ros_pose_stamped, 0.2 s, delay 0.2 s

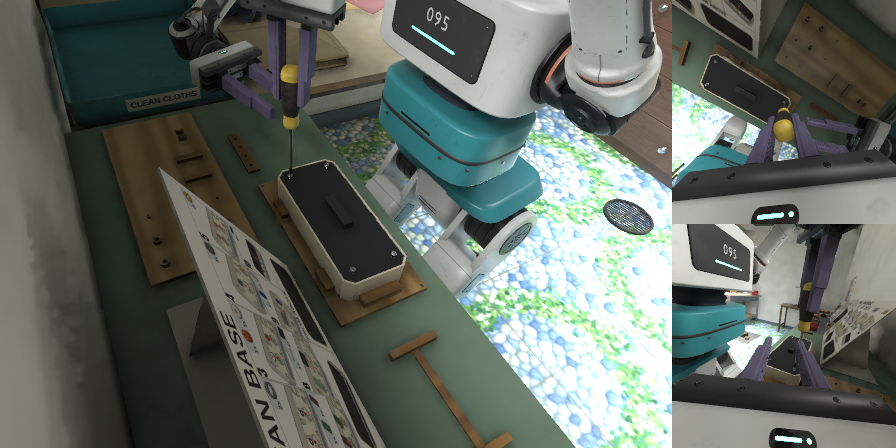R 352 -123 144, -25 97 -7, 97 25 0, 44. L 374 -46 217, 0 0 -100, 57 -82 0, 29. Base. Camera 672 467 583, -42 -52 -74, -83 55 9
right_pose: {position: {x: 0.3524, y: -0.1235, z: 0.1444}, orientation: {x: -0.448, y: -0.579, z: -0.417, w: 0.540}}
right_gripper: {position: 0.0442}
left_pose: {position: {x: 0.3742, y: -0.0457, z: 0.2167}, orientation: {x: 0.955, y: 0.296, z: 0.000, w: 0.001}}
left_gripper: {position: 0.0288}
base: {forward: 0.0000, left: 0.0000, turn_left: 0.000}

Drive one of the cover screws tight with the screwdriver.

right_pose: {position: {x: 0.3526, y: -0.1233, z: 0.1445}, orientation: {x: -0.448, y: -0.579, z: -0.417, w: 0.539}}
right_gripper: {position: 0.0438}
left_pose: {position: {x: 0.3741, y: -0.0445, z: 0.2169}, orientation: {x: 0.916, y: 0.401, z: 0.000, w: 0.004}}
left_gripper: {position: 0.0003}
base: {forward: 0.0000, left: 0.0001, turn_left: 0.000}
